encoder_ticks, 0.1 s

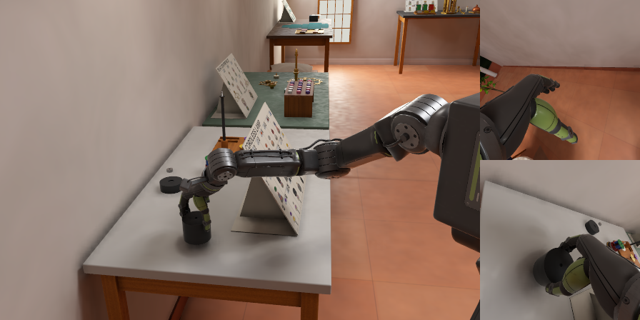R joints -15 55 29 90 22 -83 65, 316 -685 65, 0 0 -100, 13 -99 0, 71, tips 15 4 125, 24 90 125, 6 90 125, -10 41 58, -21 41 52. L joints 87 30 -36 89 51 -114 33, 549 215 436, 0 0 -100, -100 0 0, 96, tips 15 12 123, 21 -106 124, 4 -106 125, -13 -107 122, -28 -104 102. Torso joints 423. Base. Camera 838 271 708, -53 -75 -40, -81 59 -3
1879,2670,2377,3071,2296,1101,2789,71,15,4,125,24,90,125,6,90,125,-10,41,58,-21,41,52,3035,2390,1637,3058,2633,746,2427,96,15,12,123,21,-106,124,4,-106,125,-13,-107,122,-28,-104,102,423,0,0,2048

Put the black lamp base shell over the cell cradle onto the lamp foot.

1878,2671,2381,3072,2298,1100,2788,56,16,19,125,24,84,126,6,82,124,-10,42,57,-21,41,52,3035,2390,1637,3058,2633,746,2427,96,15,12,123,21,-106,124,4,-106,125,-13,-107,122,-28,-104,102,423,0,0,2048
